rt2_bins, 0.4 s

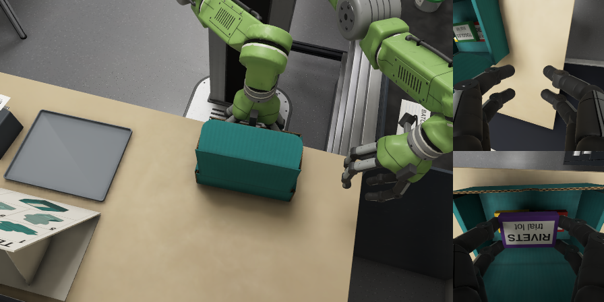R 458 127 99, 12 1 -99, -6 100 0, 69, tips 18 -42 146, 18 43 147, -18 43 147, -18 -42 147. L 524 363 149, 14 -34 -93, 8 94 -33, 36, tips 19 26 146, 18 -26 147, -18 -27 147, -18 26 147. Base. Camera 886 173 841, -45 -11 -88, -27 96 2

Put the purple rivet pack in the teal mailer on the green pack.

0 137 129 111 128 128 128 146 128 128 128 128 128 128 128 128 128 128 128 128 128 128 128 128 128 128 182 128 128 128 128 128 128 128 128 128 128 128 128 128 128 128
